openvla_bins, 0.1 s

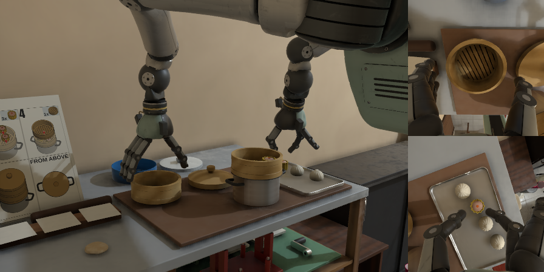R 242 40 1276, -7 83 55, 94 -13 32, 36, tips 0 -28 145, 23 102 129, 0 26 147, -23 100 131. L -123 85 1074, -1 97 24, 85 -12 52, 126, tips 0 83 141, 23 -81 143, 0 -81 143, -23 -80 143. Base. Camera 432, 1 -97 -24

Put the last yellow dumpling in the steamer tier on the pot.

128 129 130 128 126 128 72 128 128 128 128 128 128 128 128 128 128 128 128 128 128 128 128 128 128 255 128 128 128 128 128 128 128 128 128 128 128 128 128 128 128
